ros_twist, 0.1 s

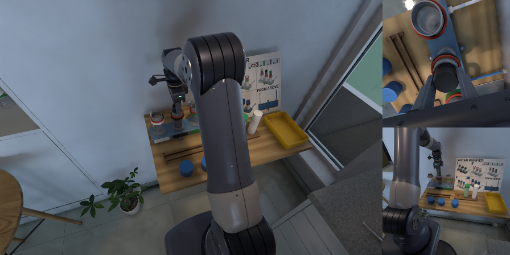R 589 15 163, 0 0 -100, 100 0 0, 37. Base. Head -17 50. Camera 15 131 719, 62 -19 -76, -30 -95 0

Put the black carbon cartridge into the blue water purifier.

twist: {linear: {x: 0.001, y: 0.000, z: -0.008}, angular: {x: 0.00, y: 0.00, z: 0.00}}
gripper: {position: 0.031}
cmd_vel: {linear: {x: 0.000, y: 0.000}, angular: {z: 0.00}}
head: {pan: 0.00, tilt: 0.00}
